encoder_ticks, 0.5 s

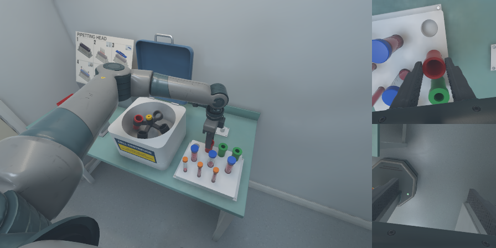R joints -5 121 25 115 -54 92 -146, 417 -437 480, 0 0 -100, 0 -100 0, 128. L joints 83 25 -99 95 82 -79 159, 611 92 94, 0 0 -100, 100 -3 0, 41. Torso joints 764. Base. Head 21 45. Camera 131 27 691, 66 25 -71, 35 -94 0
1992,3421,2333,3355,1429,3100,386,128,2991,2335,923,3124,2985,1152,3857,41,764,0,0,2048,2283,2562

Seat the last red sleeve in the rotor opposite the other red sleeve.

1993,3421,2333,3354,1429,3101,385,128,3098,2349,972,3159,3088,1066,3862,35,763,0,0,2048,2283,2562
